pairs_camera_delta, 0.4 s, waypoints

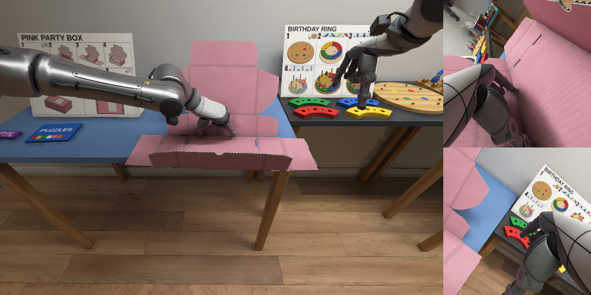R 317 -140 479, 0 75 66, 0 -66 75, 73, tips 9 -10 133, 16 112 134, 7 47 80, -11 43 71. L -18 -45 636, 2 52 85, -100 4 0, 66, tips 10 5 134, 16 -107 136, 7 -47 80, -11 -44 71. Base. Head 0 41. Camera 1205, 0 -75 -66

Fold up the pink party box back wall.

R: position x=+0 y=+0 z=+0 grip=-1 thumb thumb_x=+0 thumb_y=+0 thumb_z=+0 index index_x=+0 index_y=+0 index_z=+0 middle middle_x=+0 middle_y=+0 middle_z=+0 ring ring_x=+1 ring_y=+0 ring_z=+0 | L: position x=+0 y=-6 z=+7 rotation rx=-0.1 ry=-0.4 rz=-0.3 grip=-1 thumb thumb_x=+0 thumb_y=-1 thumb_z=+0 index index_x=+0 index_y=+1 index_z=+0 middle middle_x=+0 middle_y=+0 middle_z=+0 ring ring_x=+0 ring_y=+0 ring_z=+0 | base forward=+0 left=+0 turn_left=+0.0
